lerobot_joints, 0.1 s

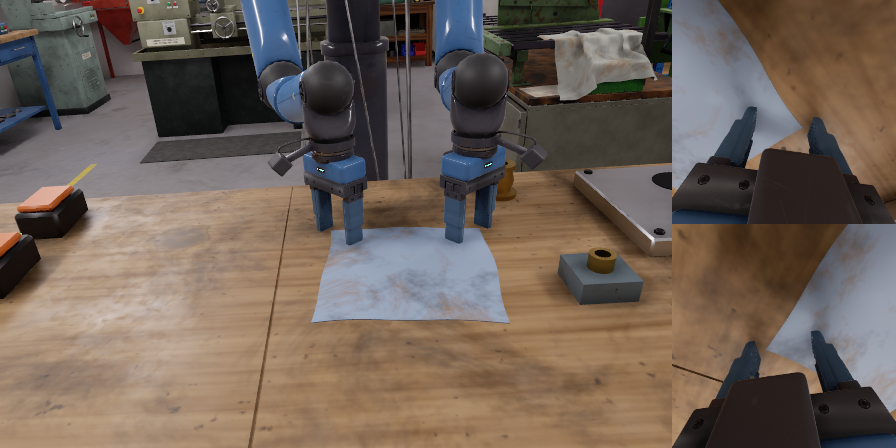R joints -17 27 80 1 -106 -113, 570 -61 13, 2 2 -100, 76 64 3, 62. L joints -8 27 81 1 -106 -132, 587 143 13, 2 -2 -100, -64 77 -2, 62. Torso joints 700. Camera 1309 -47 402, -89 -2 -46, 1 100 -6
{"right_j1.pos": -17.3, "right_j2.pos": 26.7, "right_j3.pos": 80.5, "right_j4.pos": 0.5, "right_j5.pos": -105.8, "right_j6.pos": -112.7, "right_grip.pos": 66, "left_j1.pos": -7.7, "left_j2.pos": 26.6, "left_j3.pos": 80.5, "left_j4.pos": 0.9, "left_j5.pos": -106.2, "left_j6.pos": -132.3, "left_grip.pos": 66, "t1.pos": 700.4}

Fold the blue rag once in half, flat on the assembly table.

{"right_j1.pos": -17.4, "right_j2.pos": 27.5, "right_j3.pos": 78.3, "right_j4.pos": 0.7, "right_j5.pos": -105.0, "right_j6.pos": -112.5, "right_grip.pos": 38, "left_j1.pos": -8.0, "left_j2.pos": 27.2, "left_j3.pos": 78.8, "left_j4.pos": 0.9, "left_j5.pos": -105.2, "left_j6.pos": -132.1, "left_grip.pos": 37, "t1.pos": 699.6}
